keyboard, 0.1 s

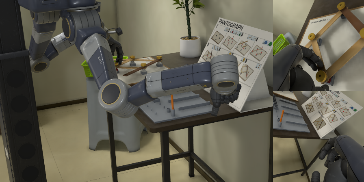R 203 495 1233, -8 95 30, 33 -26 91, 16, tips 18 25 107, 17 68 108, 6 43 74, -10 40 66, -22 39 60. L -132 563 2052, 0 100 0, -48 0 -88, 39, tips 15 -20 124, 24 -74 126, 6 -73 125, -10 -40 66, -21 -39 60. Base. Camera 629, -2 33 94, 100 6 0

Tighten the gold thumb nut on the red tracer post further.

L> x8 thumb 0 -3 0 index 0 3 0 middle 0 2 0
